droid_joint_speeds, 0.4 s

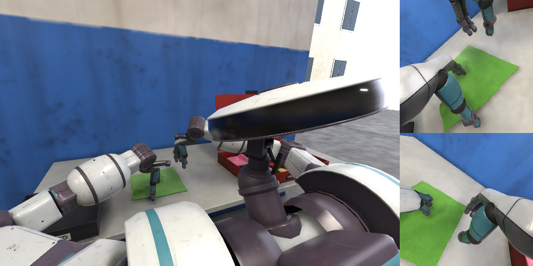R joints 118 38 -72 104 55 -83 60, 825 -68 924, 2 4 -100, 100 7 2, 60, tips 21 18 154, 30 98 155, 6 98 154. L joints 108 46 -70 114 53 -75 49, 761 88 840, 1 -2 -100, -95 31 -2, 119, tips 23 22 148, 30 -126 155, 6 -139 152. Torso joints 277. Base. Camera -69 235 1361, 87 -40 -28, -41 -91 2

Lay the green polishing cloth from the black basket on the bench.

[0.00, 0.00, 0.00, 0.00, 0.00, 0.00, 0.00, 0.50, 0.000, 0.000, 0.000, 0.000, 0.000, 0.000, 0.000, 0.000, 0.000, -0.01, 0.03, 0.00, 0.03, 0.00, 0.00, 0.00, 0.00, -0.003, -0.026, 0.012, 0.000, -0.014, -0.008, 0.000, 0.032, 0.006, 0.000, 0.000, 0.000, 0.000]
